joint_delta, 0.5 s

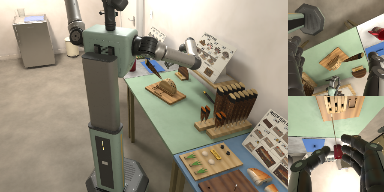R joints 47 53 -40 88 -74 -2 -36, 604 -264 260, 26 51 -82, -84 54 7, 21, tips 0 -20 145, 23 18 147, 0 18 147, -23 19 146. L joints 151 30 -128 106 -76 48 -17, 479 199 564, 0 0 -100, 99 16 -1, 126, tips 0 76 145, 23 -74 147, 0 -74 147, -23 -74 147. Torso joints 944. Base. Camera -1193 -636 1120, 80 26 -54, 32 -95 1

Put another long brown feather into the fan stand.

R612684386629511604573499t500500501i500500500m500501500r500500500 L501499500498499501498500 T498 B500500500
